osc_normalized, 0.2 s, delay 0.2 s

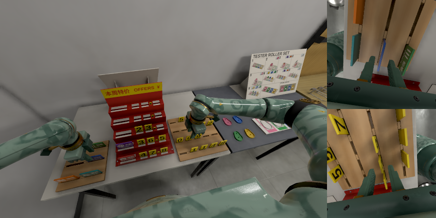R 376 -225 79, 0 1 -100, -100 0 0, 30. L 377 278 71, 0 1 -100, 100 0 0, 30. Base. Camera 118 -17 592, 66 -15 -74, -22 -98 0

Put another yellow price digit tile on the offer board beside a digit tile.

[0.002, 0.003, -0.002, 0.000, 0.000, 0.000, 0.46, 0.000, 0.000, 0.000, 0.000, 0.000, 0.000, 0.46, 0.000, 0.000, 0.000]
